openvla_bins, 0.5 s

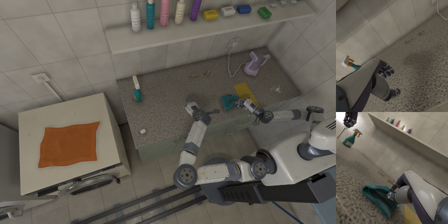R 521 -63 1341, -54 -13 83, -46 -78 -43, 0, tips 15 39 126, 16 55 127, 6 45 63, -10 43 56, -22 42 51. L 161 -2 1166, -2 32 95, 33 90 -29, 47, tips 15 -15 125, 21 -78 125, 4 -78 125, -13 -78 122, -28 -80 109. Base. Camera 1196, 10 -42 -90

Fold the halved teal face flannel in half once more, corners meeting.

130 135 144 128 128 128 1 128 128 128 128 128 128 128 128 128 128 128 128 128 128 128 128 128 128 128 128 128 127 128 128 128 128 128 128 128 128 128 128 128 128 128 128 128 128 128 128
